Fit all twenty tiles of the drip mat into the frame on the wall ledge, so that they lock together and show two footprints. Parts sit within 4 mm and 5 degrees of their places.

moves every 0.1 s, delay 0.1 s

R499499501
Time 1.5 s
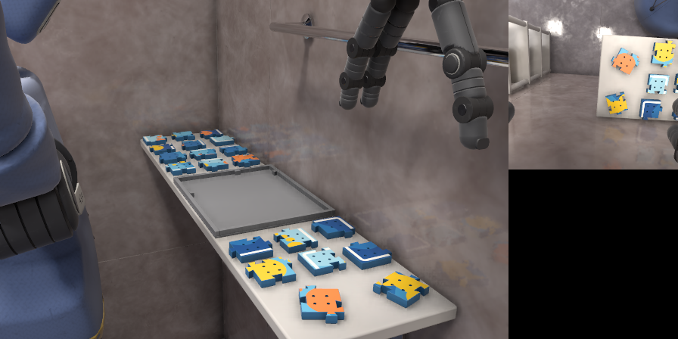C519 R539528377500600500462500593152t500408677i515590678m485590678e435450337

B497501500
R498498500 B489505500
B478509500
R495496501 B466513500
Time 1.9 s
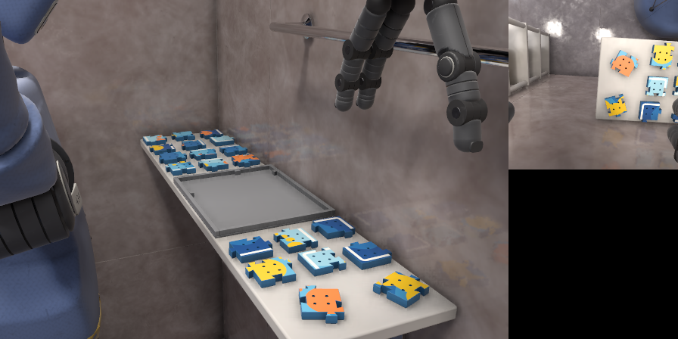C519 R536528377499600500462499593152t500408677i515590678m485590678e433450337

B456517500
B450520500
B444523500
B440524500
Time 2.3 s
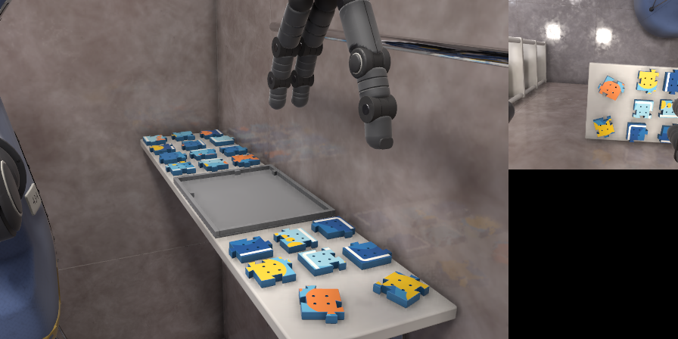C519 R515528377500600500462500593152t500408677i515590678m485590678e413450337

B438524500
B439524499
B442523499
B449521500
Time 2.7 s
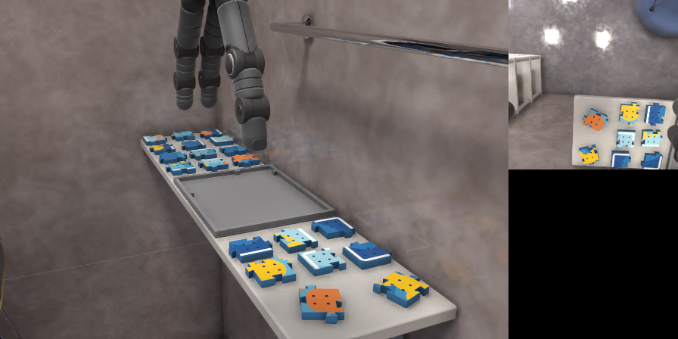C519 R487528376500600500462500593152t500408677i515590678m485590678e386450337

B456518500
B465514499
B476509500
B487505500
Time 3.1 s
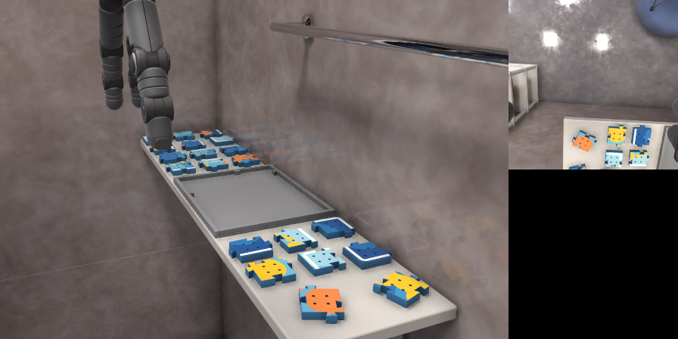C519 R468527376500600500462500593152t500408677i515590678m485590678e366450336

hold
hold
hold
hold
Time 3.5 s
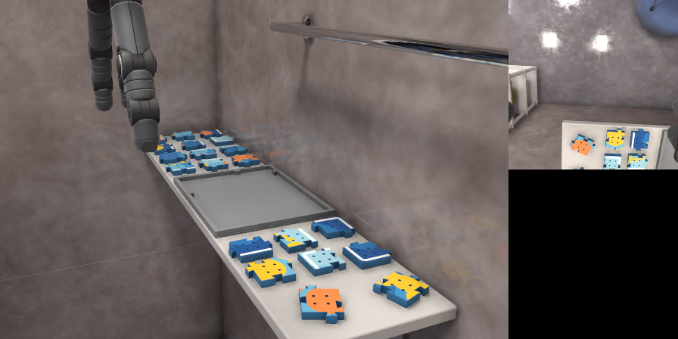C519 R466528376500600500462500593152t500408677i515590678m485590678e362450336

hold
hold
hold
hold
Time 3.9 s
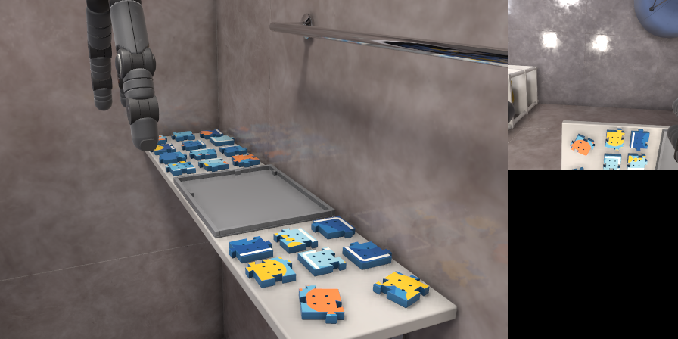C519 R466528376500600500462500593152t500408677i515590678m485590678e362450336

hold
hold
Re503499494
hold
Re504497491
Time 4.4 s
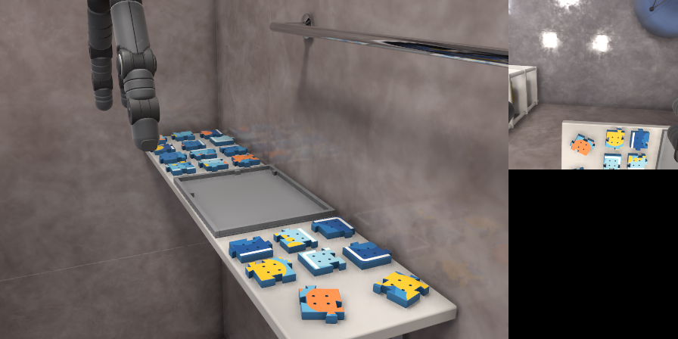C519 R466528376500600500462500593152t500408677i515590678m485590678e362450336

R498500501e504497490
Re505496488
Re505497488
Re505495488
